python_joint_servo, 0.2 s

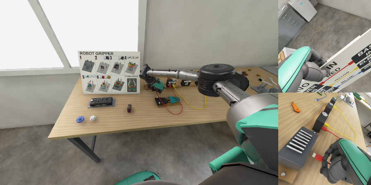R joints 81 40 -99 68 58 -93 144, 561 -370 28, 14 -3 -99, -30 -95 -1, 0, tips 17 38 107, 19 52 108, 7 44 66, -10 42 59, -21 40 54. L joints 97 140 -56 112 86 -101 32, 105 623 380, -7 -14 -99, -45 -88 15, 0, tips 16 -39 124, 22 -52 126, 5 -52 124, -13 -51 122, -28 -53 109. Torso joints 293. Base. Camera 112 -32 533, 66 -29 -69, -38 -93 3
right.servo_j([1.418, 0.691, -1.734, 1.181, 1.006, -1.629, 2.514])
right.gripper.move(0.000)
right.move_thumb(0.017, 0.038, 0.107)
right.move_index(0.019, 0.052, 0.108)
right.move_middle(0.007, 0.044, 0.066)
right.move_ring(-0.010, 0.042, 0.059)
right.move_little(-0.021, 0.040, 0.054)
left.servo_j([1.698, 2.440, -0.974, 1.962, 1.493, -1.757, 0.558])
left.gripper.move(0.000)
left.move_thumb(0.016, -0.039, 0.124)
left.move_index(0.022, -0.052, 0.126)
left.move_middle(0.005, -0.052, 0.124)
left.move_ring(-0.013, -0.051, 0.122)
left.move_little(-0.028, -0.053, 0.109)
torso.move(0.293)
base.move(0.000, 0.000, 0.000)

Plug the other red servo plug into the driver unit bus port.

right.move_thumb(0.018, 0.042, 0.105)
right.move_index(0.020, 0.048, 0.106)
right.move_middle(0.006, 0.044, 0.066)
right.move_little(-0.021, 0.041, 0.054)
left.servo_j([1.696, 2.439, -0.971, 1.961, 1.494, -1.760, 0.559])
left.move_thumb(0.017, -0.059, 0.116)
left.move_index(0.020, -0.038, 0.120)
left.move_middle(0.004, -0.049, 0.124)
left.move_ring(-0.012, -0.048, 0.121)
left.move_little(-0.028, -0.052, 0.109)
